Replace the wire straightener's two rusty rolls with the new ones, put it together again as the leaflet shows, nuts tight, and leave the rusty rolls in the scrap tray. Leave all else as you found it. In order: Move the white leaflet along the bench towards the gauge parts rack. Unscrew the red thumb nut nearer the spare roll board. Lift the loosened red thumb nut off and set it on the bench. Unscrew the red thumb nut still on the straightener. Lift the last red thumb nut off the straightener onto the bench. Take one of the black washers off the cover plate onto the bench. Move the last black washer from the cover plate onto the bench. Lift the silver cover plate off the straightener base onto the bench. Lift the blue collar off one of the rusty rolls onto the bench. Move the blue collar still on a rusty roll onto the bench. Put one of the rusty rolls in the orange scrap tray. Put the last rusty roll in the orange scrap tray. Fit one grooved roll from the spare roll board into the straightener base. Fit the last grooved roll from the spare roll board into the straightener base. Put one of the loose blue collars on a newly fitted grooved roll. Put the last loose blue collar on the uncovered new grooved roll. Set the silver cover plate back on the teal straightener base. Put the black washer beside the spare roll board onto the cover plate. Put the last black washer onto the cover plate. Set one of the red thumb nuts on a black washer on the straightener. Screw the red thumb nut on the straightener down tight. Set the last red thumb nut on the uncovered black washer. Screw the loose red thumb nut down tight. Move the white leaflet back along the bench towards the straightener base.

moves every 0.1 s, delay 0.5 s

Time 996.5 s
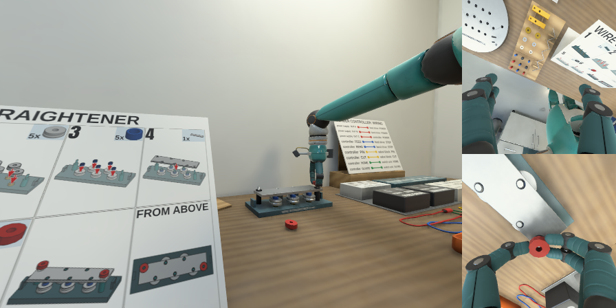C502 R577539391500600500559500581019t500480629i512516630m488516630e601464322 L384461254499600499575501566126t500575645i512426647m488426647e398436189 E459502

R500501501501560500500
R500501501500560500500
R500501501500547500500
R500501501500523500500
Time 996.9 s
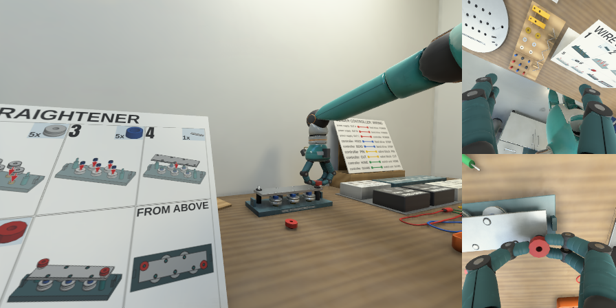C502 R577538391501600500600499505019t500480629i512516630m488516630e600464322 L384460254499600499575501566126t500575645i512426647m488426647e398436190 E459502

hold
R500501501500501499500
hold
hold
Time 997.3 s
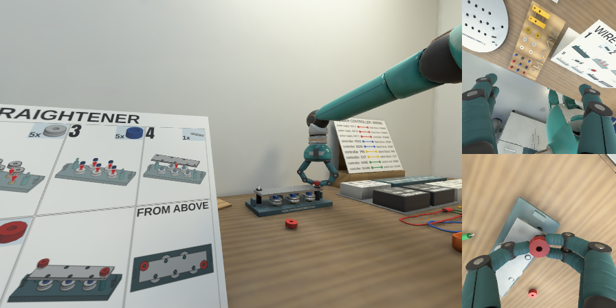C502 R577538391500600499567500426019t500480629i512516630m488516630e601464322 L384460254499600499575501566126t500575645i512426647m488426647e398436190 E459502

hold
R500501500500496500500t500503499i500496498m500497499
R500501500500490500500t500500501i500499500m500499500
R500501501500474500500t500499500i500501500m500501500
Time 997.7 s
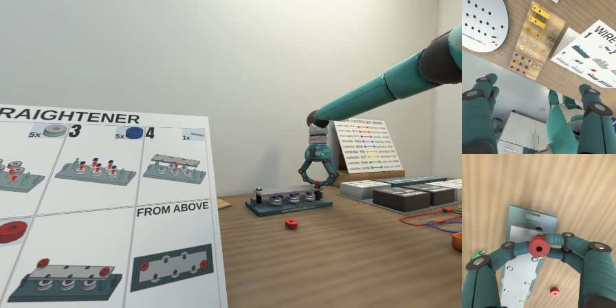C502 R577538391500600499558499418019t500480629i512516630m488516630e600464322 L384461254499600499575501566126t500575645i512426647m488426647e398436190 E459502

R499501501500457500500t500497500i500503500m500503500e498498501
R499501501499446500500t500496500i500504500m500504500
R499500501499441500500m500504500
R500501500500439500500t500499500
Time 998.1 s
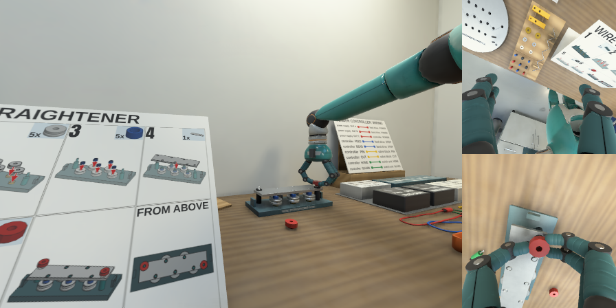C502 R577538391500600499563499422020t500479629i512517630m488516631e601464322 L384461254499600499575501566126t500575645i512426647m488426647e398436190 E459502

R500500500500439501500i500502500m500503500
R500500500499440500500m500502500
R500500499499440500500
R500500500499439500500
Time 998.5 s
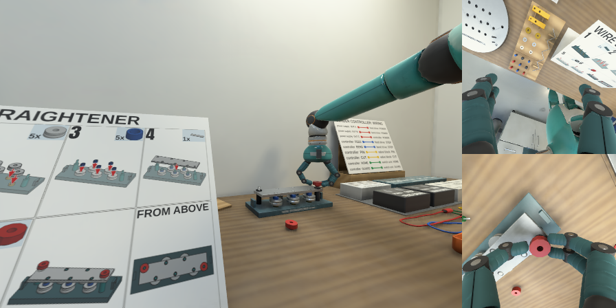C502 R577539391501600500599499484028t500476630i512521630m488520631e600464322 L384461254499600499575501566126t500575645i512426647m488426647e399436189 E459502

R501500500500439500500
R500500500500440500500e500497498
R500500500499440500500
R500500500499440500500
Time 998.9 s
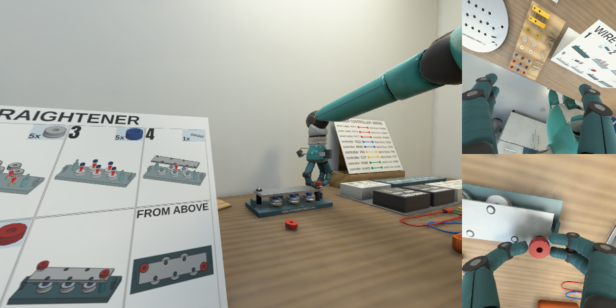C502 R576539391501600500574500568030t500476629i512522631m488523631e601464322 L384461254499600499575501566126t500575645i512426647m488426647e399436189 E459502

R501500500499440500500
R501500500499439500500
R500500500499439500500
R500500500499440500500
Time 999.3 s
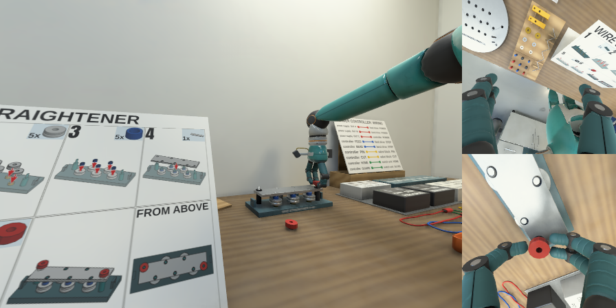C502 R576538391500600501482499598030t500476629i512523631m488523631e601464321 L384461254499600499575501566126t500575645i512426647m488426647e398436190 E459502

R500500500499440501500
R500500500499440501500
R500500500500440500500
R500501500500439500500e498498501
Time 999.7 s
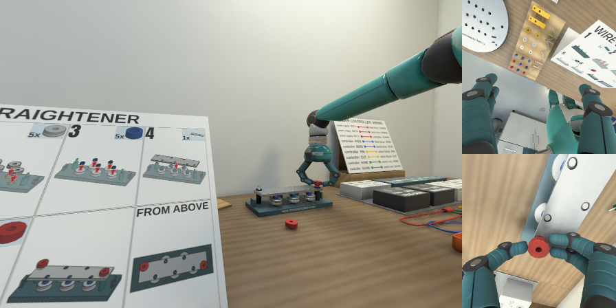C502 R577538391500600500412500547030t500476629i512523631m488523631e601464321 L384461254499600499575501566126t500575645i512426647m488426647e398436189 E459502

R500500500500439500500
R499499501500440500500
R500501500499440500500
R500500500499439500500
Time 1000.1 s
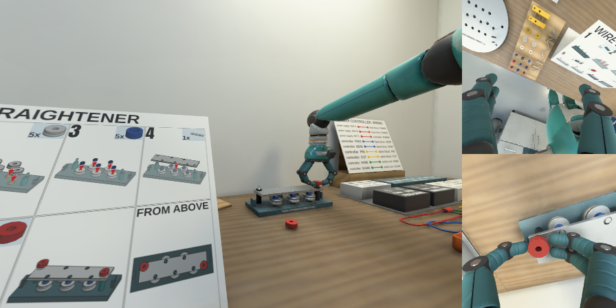C502 R577538391499600500404499471030t500476629i512523631m488523631e601465321 L384461254499600499575501566126t500575645i512426647m488426647e398436189 E459502

R500500500500443500500
R500500500500465500500
R500500500500487500500
hold
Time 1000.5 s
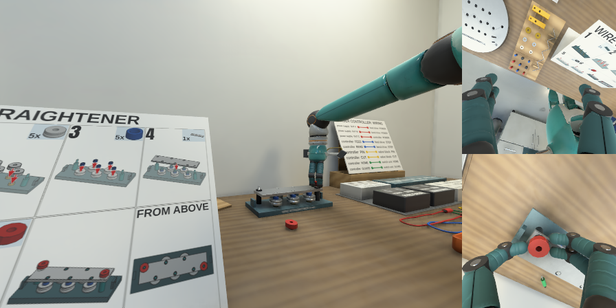C502 R577539391499600499474499404030t500476629i512523631m488523631e601465322 L384461254499600499575501566126t500575645i512426647m488426647e398436189 E459502

hold
R500500500500502500500t500505500i500496500m500496500
R500500500500503500500t500506500i500495500m500495500
R500500500500504500500i500495500m500495500
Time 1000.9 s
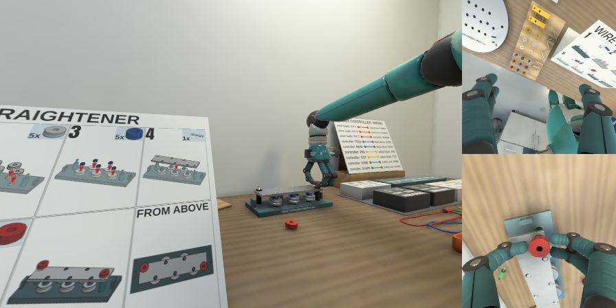C502 R577539391500600500517500401030t500476629i512523631m488523631e601465322 L384461254499600499575501566126t500575645i512426647m488426647e398436189 E459502

R500500500500508500500t500500499i500500499m500500499
R500500500500522500500t500502497i500498498m500499498
R500501500500537500500t500505496i500495497m500496497
R500500500500549500500t500506497
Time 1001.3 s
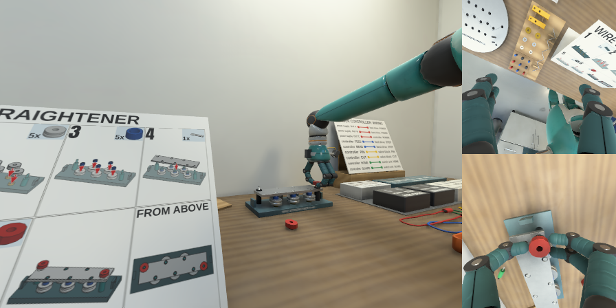C502 R577539391500600500515500401024t500479630i512520631m488520631e601465322 L384461254499600499575501566126t500575645i512426647m488426647e399436189 E459502

R500500499500556500500t500504499i500496499m500497500
R500500499501559500500t500505499i500496499e500496498
R500500499501560500500i500495499m500497499
R499500499500561500500t500507498
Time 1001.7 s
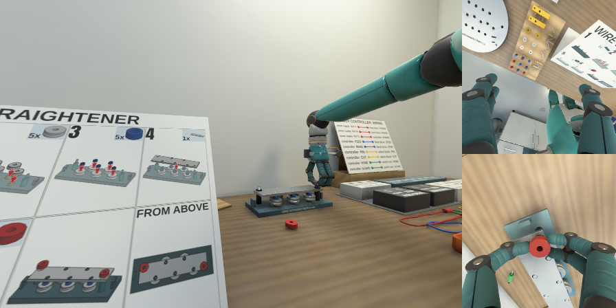C502 R577539391500600500483500401022t500480628i512519630m488518629e601465322 L384461254499600499575501566126t500575645i512426647m488426647e398436189 E459502

R500500499500561500500t500507497i500495498m500497498
R499500499500560500500
R499500499501560500500
R499500499501561500500
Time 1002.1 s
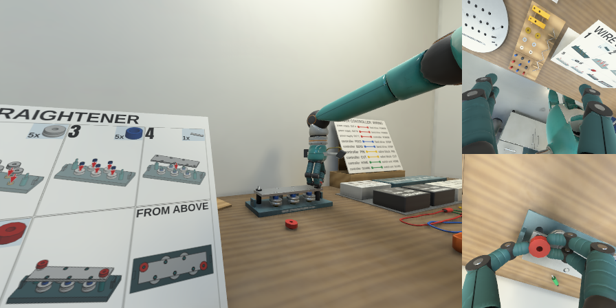C502 R577538391499600500415500448021t500480629i512518630m488517629e601464321 L384461255499600499575501566126t500575645i512426647m488426647e398436190 E459502

R498500499501561500500
R498500500500560500500
R498500500500560500500
R498500500501561500500e497497502
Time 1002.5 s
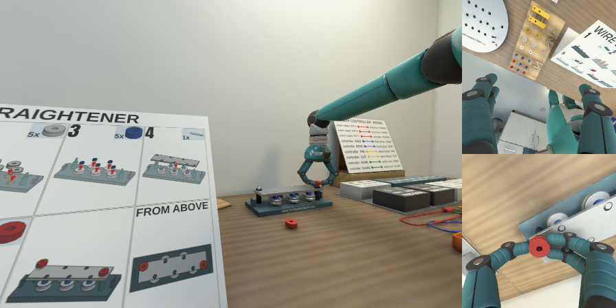C502 R577539391500600500406499535020t500480629i512518630m488517629e601464321 L384460254499600499575501566126t500575645i512426647m488426647e398436189 E459502

R498500500501561500500
R498500501501560500500
R498500501501560500500
R498500501501560500500
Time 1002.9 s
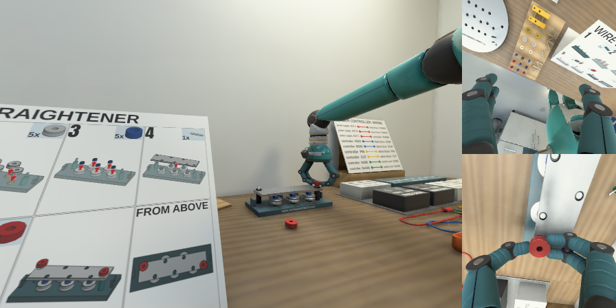C502 R577539390500600500469500595020t500480629i512518630m488517629e601464321 L384460254499600499575501566126t500575645i512426647m488426647e398436190 E459502

R499500501501561500500
R499500501500561500500
R499500501500560500500
R499500501500560499500
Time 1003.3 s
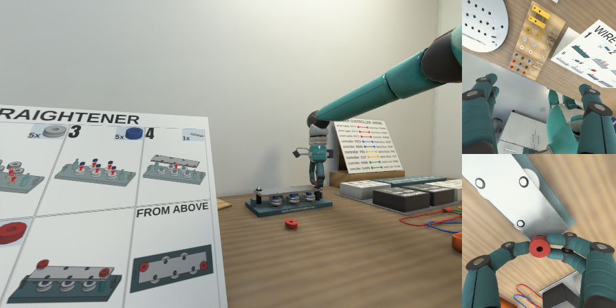C502 R577539390500600500564500577020t500480629i512519630m488517629e601464321 L384461254499600499575501566126t500575645i512426647m488426647e398436190 E459502

R500500501501561499500
R500500501501561500500e498497500
R500500501501556500500
R500500501500535500500
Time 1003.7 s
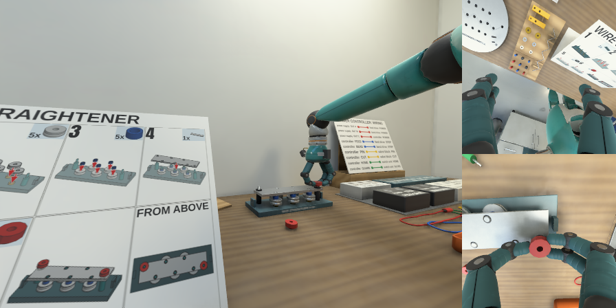C502 R577539390500600500600500498020t500481629i512519630m488517629e601464322 L384461254499600499575501566126t500575645i512426647m488426647e398436189 E459502

R500500500500513500500
Rt500504498i500495498
Rt500503499i500496499m500497499
Rt500502499i500497499m500498499
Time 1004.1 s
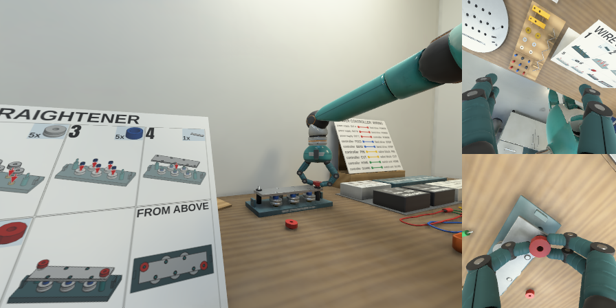C502 R576539391500600500571500429020t500481629i512519630m488517629e600463322 L384461254499600499575501566126t500575645i512426647m488426647e398436189 E459502

R500500500500497500500t500501500i500499500m500499500
R500500500500492500500t500499500i500501500m500501500
R500500500499478500500t500498500i500502500m500502500
R500501500499462500500t500497500i500503500m500503500
R500501500500450500500m500503500
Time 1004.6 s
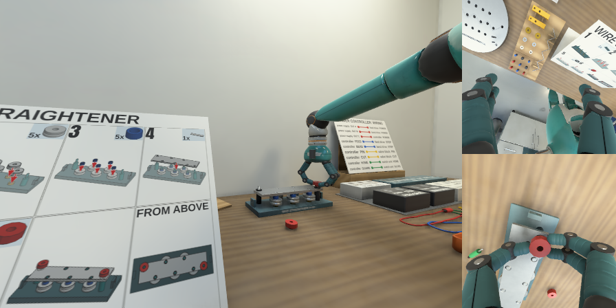C502 R576539391500600500562500422021t500480629i512519630m488517629e600463322 L384461254499600499575501566126t500575645i512426647m488426647e398436189 E459502

R500500500500443500500i500501500
R500500500499440500500
R500500500499440500500t500499500m500501500
R500500500500440500500m500501501
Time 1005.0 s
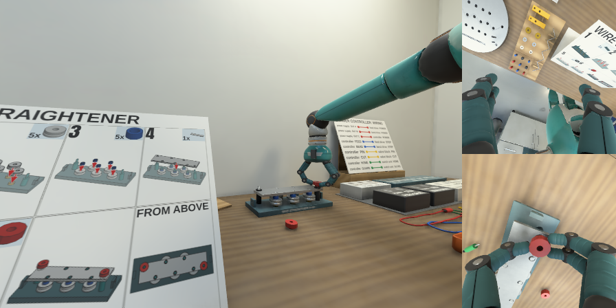C502 R576539391500600499584499446025t500478629i512522631m488519629e600464322 L384461254499600499575501566126t500575645i512426647m488426647e398436189 E459502

R500500500500439501500
R501500500499439500500m500501501
R501500500499440500500e499498499
R500500500499440500500
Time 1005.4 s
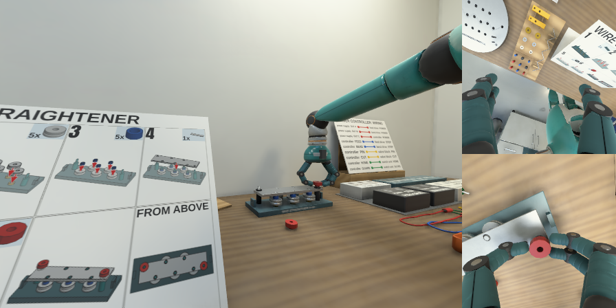C502 R576539391501600500598499518028t500477629i512523631m488521630e601464322 L384461254499600499575501566126t500575645i512426647m488426647e398436189 E459502

R499499500500440500500
R501500500500440500500
R501500500499439500500
R500500500499439500500
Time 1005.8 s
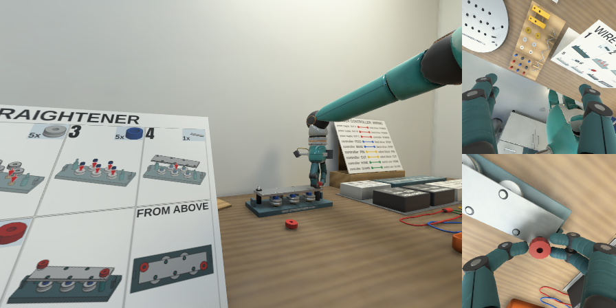C502 R577539391501600500547500588029t500476629i512523631m488522631e601464322 L384461254499600499575501566126t500575645i512426647m488426647e398436189 E459502

R500500500499440500500
R500500500499440500500
R500500500499440500500
R500500500500440500500e498498502
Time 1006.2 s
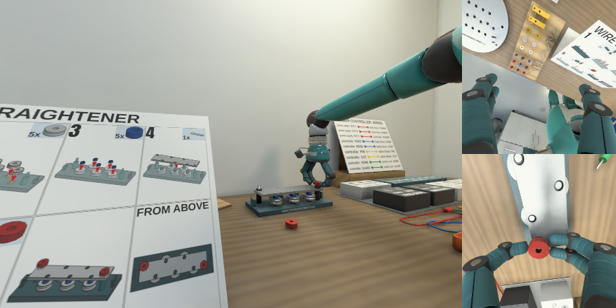C502 R577539391500600501461499592029t500476629i512523631m488522631e601464321 L384460254499600499575501566126t500575645i512426647m488426647e398436190 E459502

R500500501500439501500
R499500501499439501500
R500502499499440499500
R499500500500440500500
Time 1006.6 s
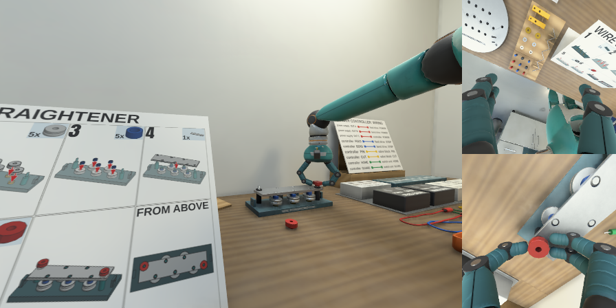C502 R577539390500600500404500526030t500476629i512523631m488522631e601465321 L384460254499600499575501566126t500575645i512426647m488426647e398436189 E459502

R500499500500439500500
R500499500499439500500
R500500500499444500500
R500501500500465500500
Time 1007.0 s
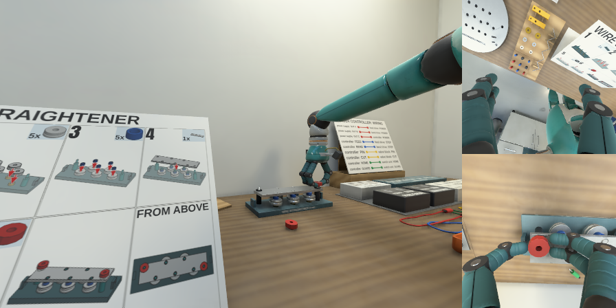C502 R577539391499600500419499441030t500476629i512523631m488522631e601465322 L384461254499600499575501566126t500575645i512426647m488426647e398436189 E459502

R500500500500487500500
hold
R500500500
Rt500504500i500496500m500496500
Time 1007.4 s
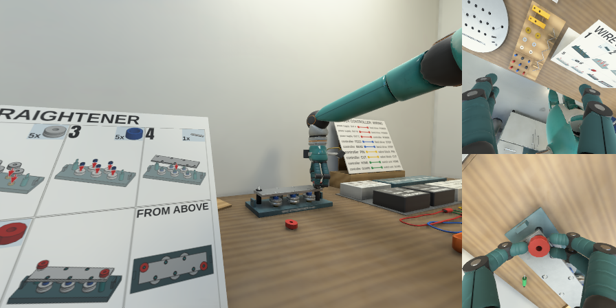C502 R577539391500600499495499400030t500476629i512523631m488522631e601465322 L384461254499600499575501566126t500575645i512426647m488426647e398436189 E459502

R500500500500501500500t500505500i500495500m500495500
R500500500500502500500i500495500m500495500
R500500500500504500500t500499500i500500499m500500499
R500500500500509500500t500501499i500498499m500499499
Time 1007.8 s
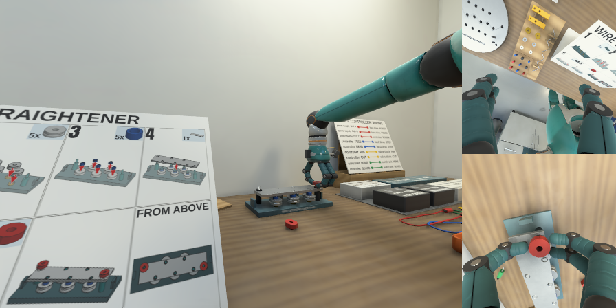C502 R577539391500600499516499401030t500476629i512523631m488522631e601465322 L384461254499600499575501566126t500575645i512426647m488426647e398436189 E459502

R500500500500522500500t500504498i500496498m500497498
R500500500501536500500t500506497i500495498m500496498
R500500500501548500500e499496499
R500500500500556500500t500506498i500494498m500495499
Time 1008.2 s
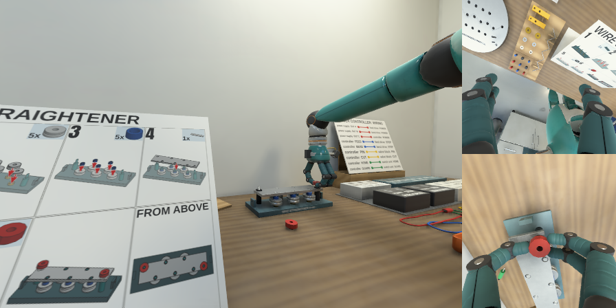C502 R577539391500600499513499401023t500479629i512519631m488518631e601466322 L384461254499600499575501566126t500575645i512426647m488426647e399436189 E459502

R499500500500560500500t500507497
R499500499501560500500
R499500499501560500500
R499500500500561500500m500496498
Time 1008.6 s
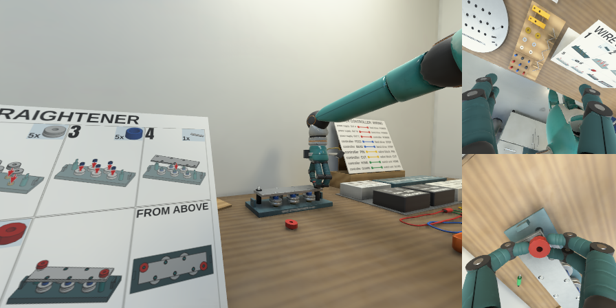C502 R577539391500600500465500406021t500480629i512518630m488517629e601465322 L384461254499600499575501566126t500575645i512426647m488426647e398436189 E459502

R499500500500561500500
R499500499500560500500
R499500499501560500500
R499500500501561500500
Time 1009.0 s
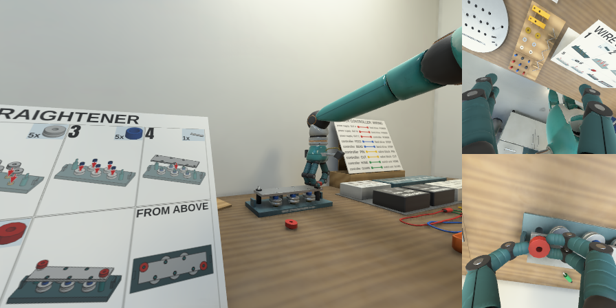C502 R577539391499600500405499468020t500480629i512517630m488516630e601464321 L384461254499600499575501566126t500575645i512426647m488426647e398436189 E459502

R499500500500561500500e498498500
R499500500500560500500
R498500500500560499500
R499500500501561499500
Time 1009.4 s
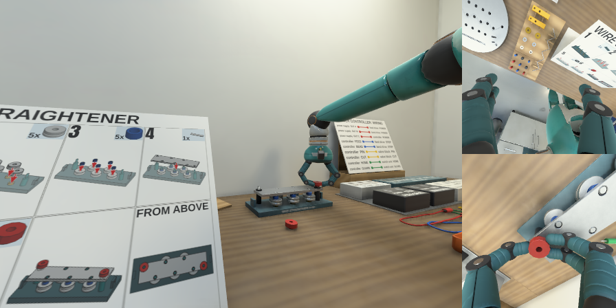C502 R577539391499600501416499554020t500480629i512517630m488516630e601465321 L384461254499600499575501566126t500575645i512426647m488426647e398436189 E459502

R499500500501561500500
R499500500501560500500
R499500501500560500500
R499500501500561500500e496498502
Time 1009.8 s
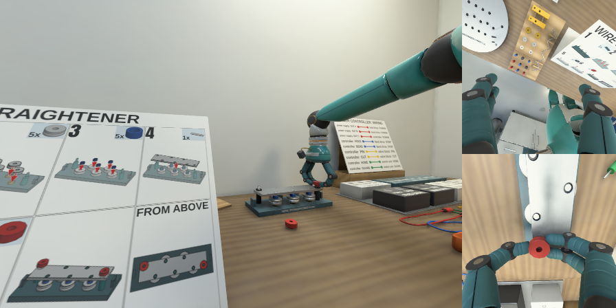C502 R577539390500600500490500600020t500480629i512518630m488516630e601464321 L384460254499600499575501566126t500575645i512426647m488426647e398436190 E459502

R499500501501561500500
R499500501501560499500
R500500500500560499500
R500500500500561500500
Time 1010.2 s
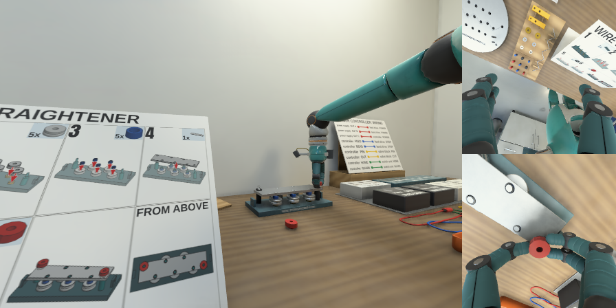C502 R577539390500600500579500561020t500480629i512518630m488517630e601464322 L384461254499600499575501566126t500575645i512426647m488426647e398436190 E459502

R500500500501561500500
R500500500501556500500
R500500500500535500500
R500500500500513500500
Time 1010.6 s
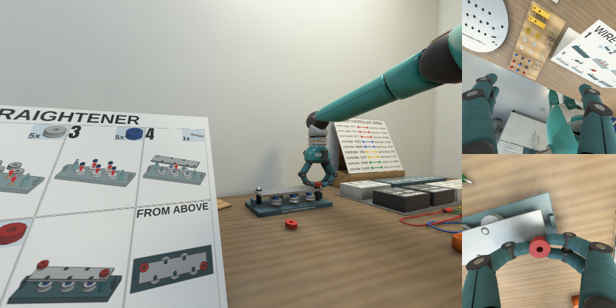C502 R577539391501600500599499487020t500481629i512518630m488517630e600464322 L384461254499600499575501566126t500575645i512426647m488426647e398436189 E459502

hold
hold
R500500500500497500500t500505498i500496499m500496499
R500500500500492500500t500502499i500499499m500499499
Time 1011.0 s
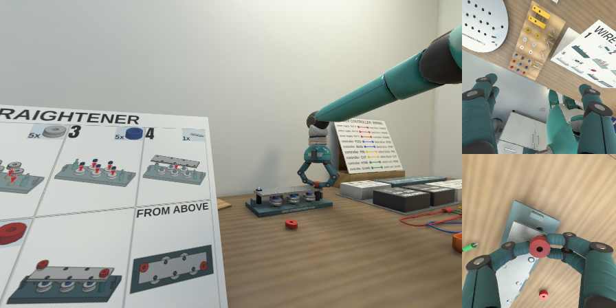C502 R577539391500600500564500423020t500481629i512518630m488517630e600464322 L384461254499600499575501566126t500575645i512426647m488426647e398436189 E459502

R500500500500478500500t500499500i500501500m500501500
R500500500500462500500t500498500i500502500m500502500
R500500500499449500500t500497500i500503500m500503500
R500500500499443500500t500497500i500503500m500503500e498498500
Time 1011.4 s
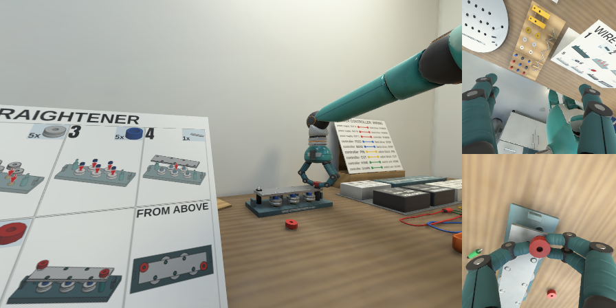C502 R577539391500600500564500423020t500481629i512518630m488517630e601464322 L384461254499600499575501566126t500575645i512426647m488426647e398436189 E459502

R500500500500440500500t500497500
R499500500500440500500
R501501499499440500500t500499500m500501500
R500500500499439500500m500501500
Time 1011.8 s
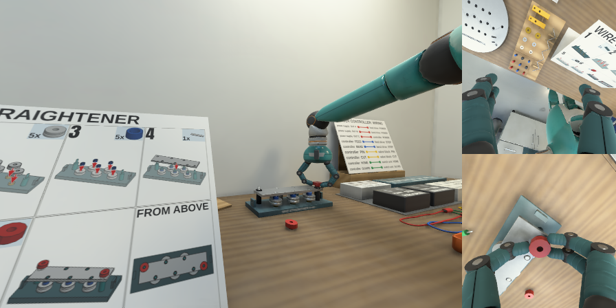C502 R577539391500600499593500464025t500478629i512520631m488519630e601464322 L384461254499600499575501566126t500575645i512426647m488426647e398436189 E459502

R500500500500439500500t500501500m500501500
R500500500500440500500m500501500
R501500500499440500500
R500500500499440500500
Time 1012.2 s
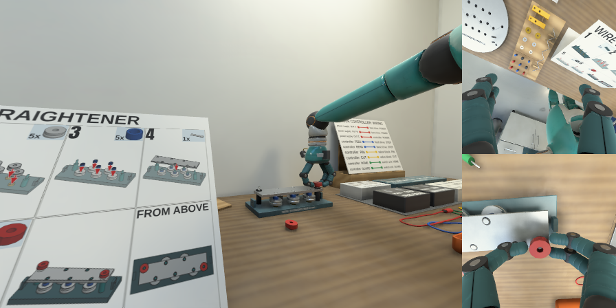C502 R576540390501600500587499550029t500475629i512523631m488521630e601464322 L384461254499600499575501566126t500575645i512426647m488426647e399436189 E459502

R500500500499440500500t500500501
R500500500499439500500e498497499
R501500500499439500500
R500499500499440501500
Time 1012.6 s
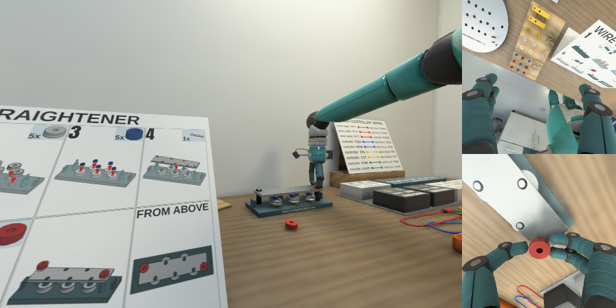C502 R577540391501600501515499599029t500476629i512523631m488522630e601465321 L384461254499600499575501566126t500575645i512426647m488426647e399436189 E459502

R501500500499440501500
R500500500500440500500
R500500500500440500500
R500500501499439500500
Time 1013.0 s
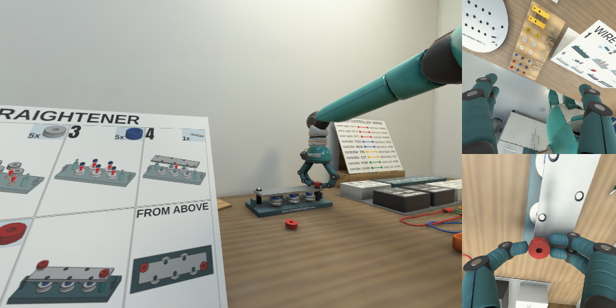C502 R577539391500600500424500565030t500476630i512523631m488522630e601464322 L384461254499600499575501566126t500575645i512426647m488426647e398436190 E459502

R499500501499439500500
R500500500500440500500
R500500500500440500500
R500500500499439500500
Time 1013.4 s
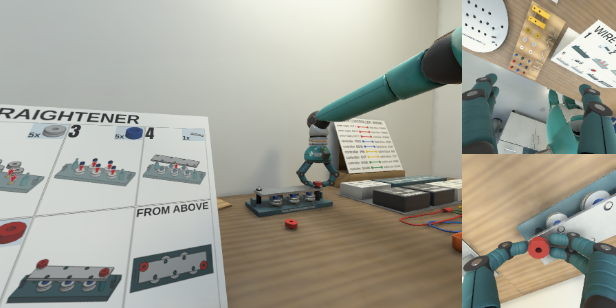C502 R577539390499600500400499493029t500476630i512523631m488522630e601464321 L384461254499600499575501566126t500575645i512426647m488426647e398436189 E459502

R499500500499439500500
R499500500500444500500e499497499
R500500500500465500500
R500500500500487500500
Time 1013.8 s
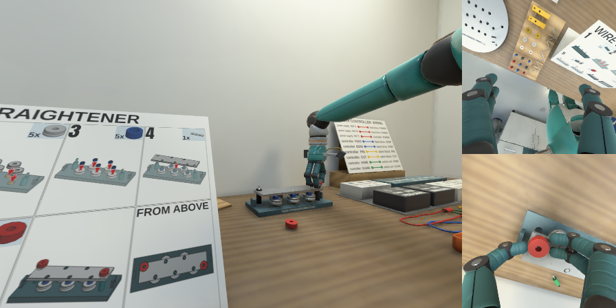C502 R577539391500600500443500418029t500476630i512523631m488522630e601465322 L384461254499600499575501566126t500575645i512426647m488426647e398436189 E459502

hold
R500500500
Rt500504500i500496500m500496501
R500500500500501500500t500505500i500495500
